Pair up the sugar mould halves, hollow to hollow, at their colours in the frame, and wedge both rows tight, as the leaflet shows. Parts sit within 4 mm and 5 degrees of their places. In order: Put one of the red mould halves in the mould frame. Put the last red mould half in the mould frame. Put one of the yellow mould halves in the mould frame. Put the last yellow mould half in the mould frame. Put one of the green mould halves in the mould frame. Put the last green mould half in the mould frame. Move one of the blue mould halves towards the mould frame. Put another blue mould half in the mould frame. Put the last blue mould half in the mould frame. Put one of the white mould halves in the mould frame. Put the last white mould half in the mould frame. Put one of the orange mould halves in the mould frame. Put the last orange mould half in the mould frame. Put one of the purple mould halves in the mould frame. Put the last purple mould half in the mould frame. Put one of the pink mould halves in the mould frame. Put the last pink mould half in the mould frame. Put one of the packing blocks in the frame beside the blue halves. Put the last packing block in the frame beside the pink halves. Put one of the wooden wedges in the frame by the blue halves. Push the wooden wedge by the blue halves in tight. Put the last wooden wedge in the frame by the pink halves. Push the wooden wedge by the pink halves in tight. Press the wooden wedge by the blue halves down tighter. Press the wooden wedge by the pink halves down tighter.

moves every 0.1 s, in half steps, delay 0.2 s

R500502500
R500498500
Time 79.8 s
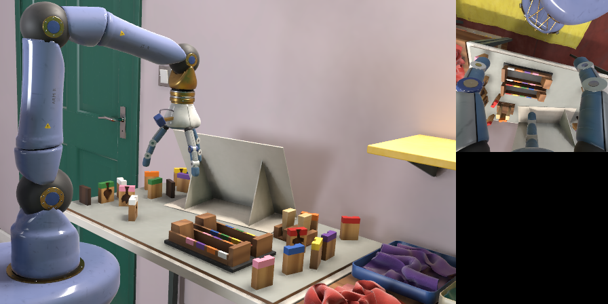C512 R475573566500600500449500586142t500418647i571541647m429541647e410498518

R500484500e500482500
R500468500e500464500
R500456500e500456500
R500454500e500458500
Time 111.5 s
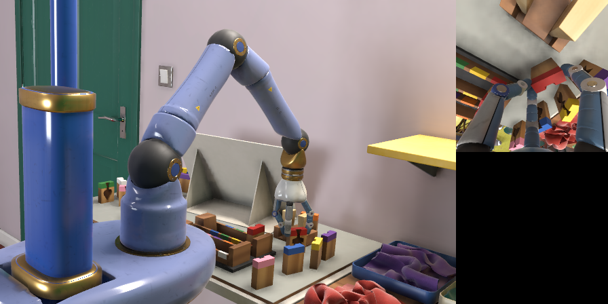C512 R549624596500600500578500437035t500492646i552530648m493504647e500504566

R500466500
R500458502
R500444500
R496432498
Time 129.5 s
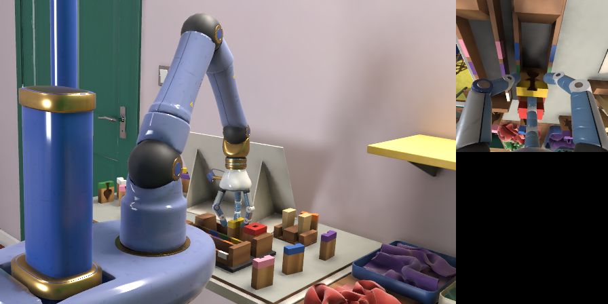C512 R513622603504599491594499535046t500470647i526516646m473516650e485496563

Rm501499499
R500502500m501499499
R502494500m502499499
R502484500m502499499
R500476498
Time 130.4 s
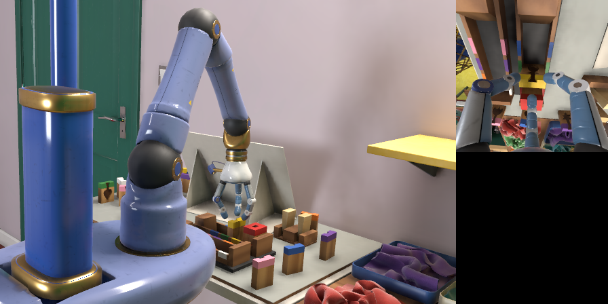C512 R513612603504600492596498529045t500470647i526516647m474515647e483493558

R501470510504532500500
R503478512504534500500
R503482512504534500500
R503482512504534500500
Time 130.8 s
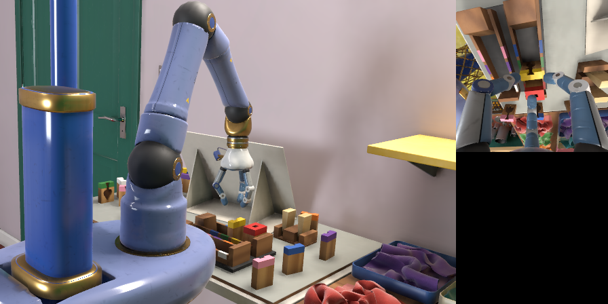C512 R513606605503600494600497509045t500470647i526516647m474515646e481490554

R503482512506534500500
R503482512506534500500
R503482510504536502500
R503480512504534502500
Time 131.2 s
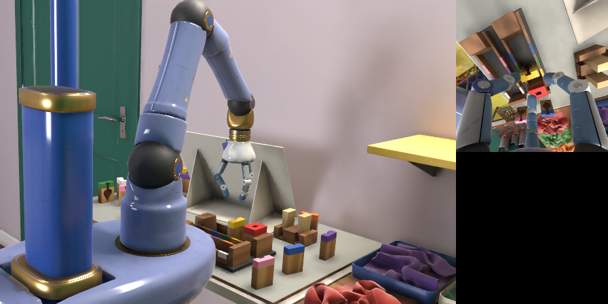C512 R514600608501600498598498480045t500470647i526516647m474515646e480489553

R503482512504532502500
R502490506502520500500
hold
hold
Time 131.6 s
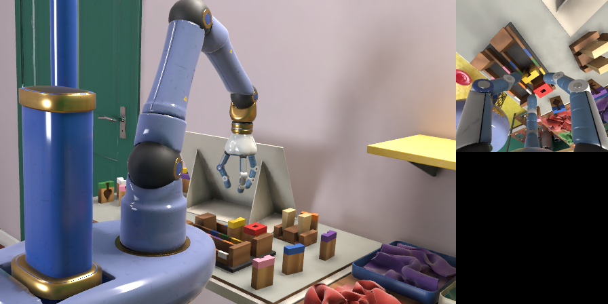C512 R514597609500600500593500462045t500470647i526516647m474515646e479489552

hold
Rt500504502i507504501m504498501
Ri509504502
Rt500504502i509504502
Rt500506500i509505501m504498501
Rt500508500i509505501m504498501
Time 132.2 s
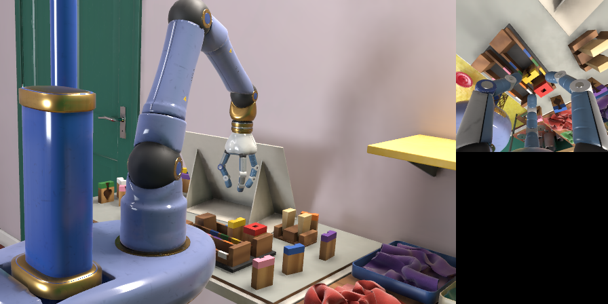C512 R514597610500600500593499462045t500473649i533519648m477514647e479489552

Rt500508499i509505501
Rt500509498i509505500m504497500
Rt500508498i509505500m505497500
Ri509505499m505497499
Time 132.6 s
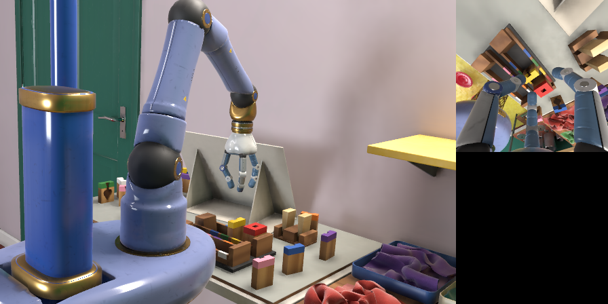C512 R514597610500600500593499462044t500482648i543524650m480512648e479489552

Ri509505499m506497499
Ri508505499m506497499
Ri507505498m504497499
Ri506504498
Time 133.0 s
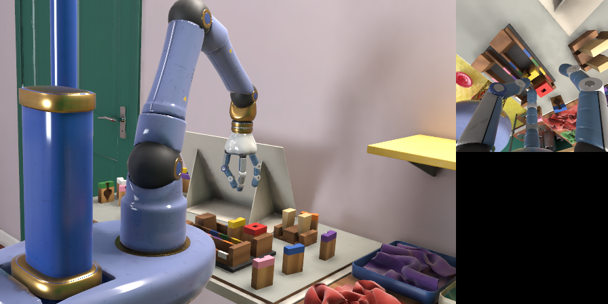C512 R514597610500600500593499462043t500489647i554531649m487508648e479489552

Rm501499499 B500502500
B500506500
B500511500
B500516500
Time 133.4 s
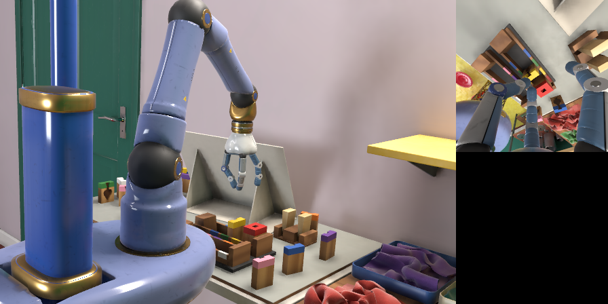C512 R513597610500600500593500462046t500489647i560535647m490506647e478489553

B500520500
Ri501500500 B500525500
B499529501
B499533501
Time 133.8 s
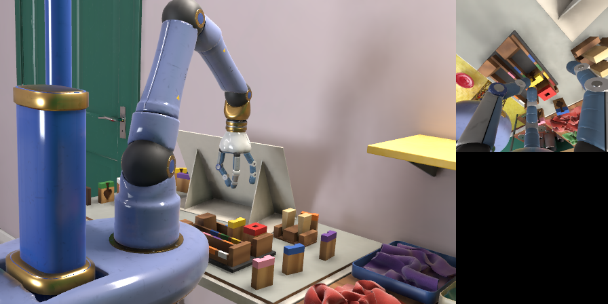C512 R508597615500600500593500462046t500489647i561535647m490505646e472489559

B500536500
B500540500
B499543501
B499546501
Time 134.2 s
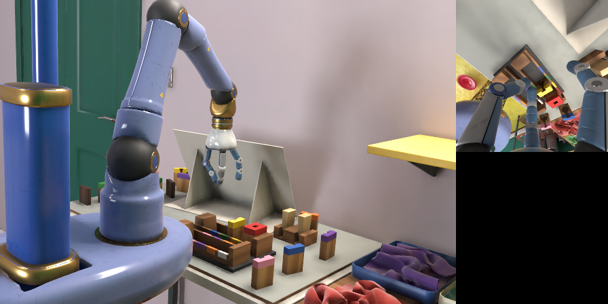C512 R497597625500600500593499462046t500489647i561535647m490505646e460489569

B500547500
B500550500
B499552501
B499553501
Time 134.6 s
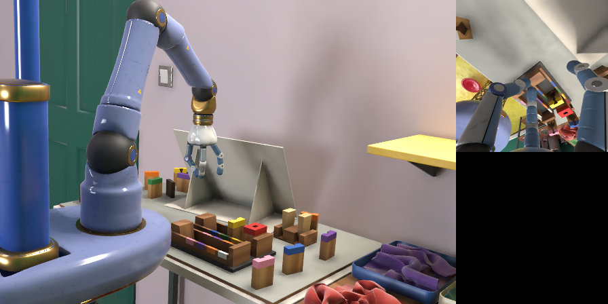C512 R483597638500600500593500462046t500489647i561535647m490505646e445489583

B499553500
B500554500
B500554501
B499553501
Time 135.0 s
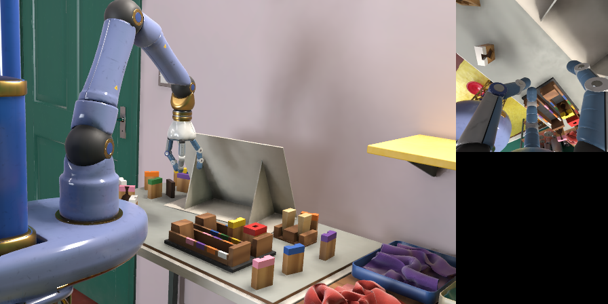C512 R465597654500600500593500463046t500489647i561535647m490505646e428489598

B499552500
B499551500
B500550501
B500548501
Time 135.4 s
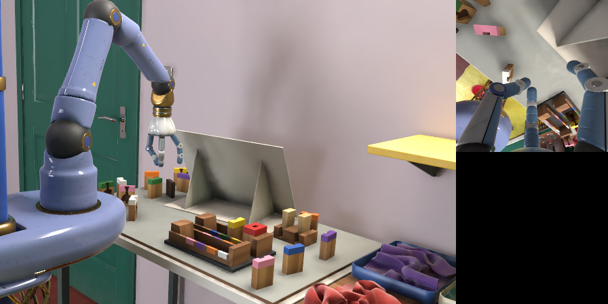C512 R446597671500600500593499463046t500489647i561535647m490505646e411489613

B499544500
B499541500
B500539501
B500536501
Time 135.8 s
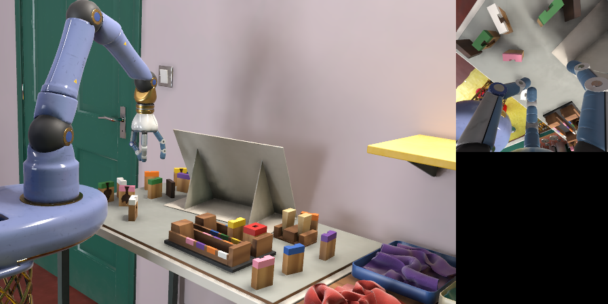C512 R432597684500600500593499463046t500489647i561535647m490505646e397489626

B499532500
B499527500
B500523500
R502504500 B500519500
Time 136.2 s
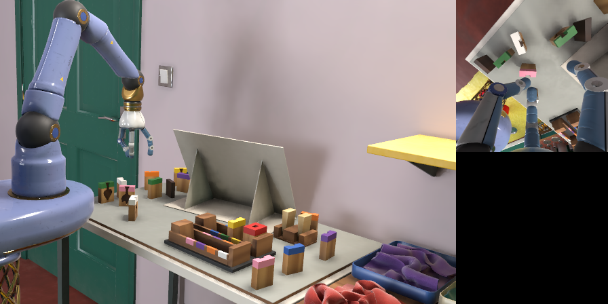C512 R422597693500600500593499463046t500489647i561535647m490505646e386489636

B500514500
B500509500
B500505500
hold
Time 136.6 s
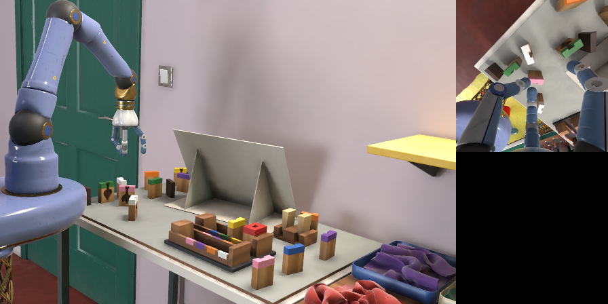C512 R416597698501600500593499463046t500489647i561535647m490505646e381489640

hold
hold
R509504515500502500500
R518508529502506498500
